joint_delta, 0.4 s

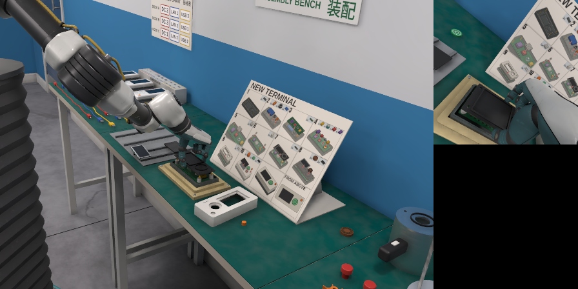R joints -35 56 94 10 -36 76, 293 -563 58, 2 2 -100, 76 -65 0, 35, tips 15 12 124, 15 80 125, 6 45 63, -10 42 56, -22 42 51. Torso joints 458. Base. Camera -788 -922 625, 88 24 -41, 28 -96 5

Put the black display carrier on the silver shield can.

R512488495504497484485t502512499i501488499m500501500r500500500l500500500
